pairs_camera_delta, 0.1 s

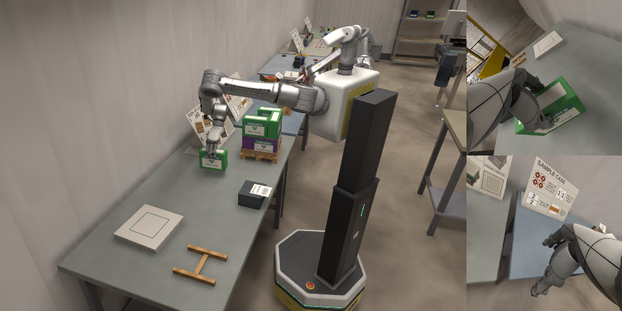R 443 -330 2091, 0 86 52, -65 -39 65, 95, tips 9 -6 134, 24 103 137, 7 108 135, -11 108 132. L -113 -13 1685, 0 85 52, 28 -50 82, 51, tips 13 -17 134, 24 -84 135, 6 -84 136, -11 -84 132. Base. Camera 986, 0 -86 -51

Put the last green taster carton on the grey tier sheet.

R: position x=+1 y=+0 z=-1 rotation rx=+0.0 ry=+0.0 rz=+0.1 grip=+1 thumb thumb_x=+0 thumb_y=+0 thumb_z=+0 index index_x=+0 index_y=+5 index_z=-2 middle middle_x=+0 middle_y=+0 middle_z=+0 ring ring_x=+0 ring_y=+0 ring_z=+0 | L: position x=+2 y=-59 z=-37 rotation rx=-0.2 ry=-0.1 rz=-0.1 grip=-15 thumb thumb_x=+3 thumb_y=-39 thumb_z=-11 index index_x=-2 index_y=+22 index_z=-5 middle middle_x=+0 middle_y=+13 middle_z=-3 ring ring_x=+0 ring_y=+6 ring_z=-1 | base forward=+0 left=+0 turn_left=+0.0
